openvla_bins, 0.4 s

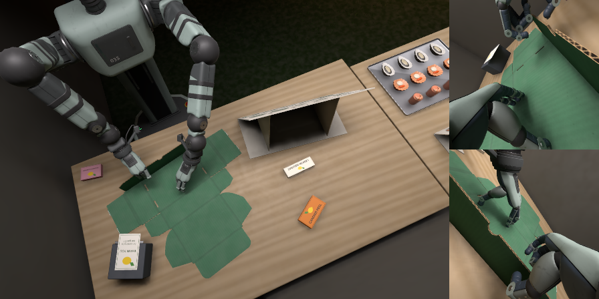R -302 85 941, 12 43 90, 60 69 -41, 22, tips 13 15 91, 14 64 92, 5 37 62, -8 34 56. L -152 112 975, 6 38 92, 55 -79 29, 81, tips 13 7 102, 18 -88 105, 3 -90 105, -11 -90 102. Base. Camera 1732, -6 -36 -93

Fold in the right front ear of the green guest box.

100 148 123 121 130 119 72 128 128 128 128 128 128 128 128 128 128 128 128 128 128 128 128 128 128 251 128 128 128 128 128 128 128 128 128 128 128 128 128 128 128
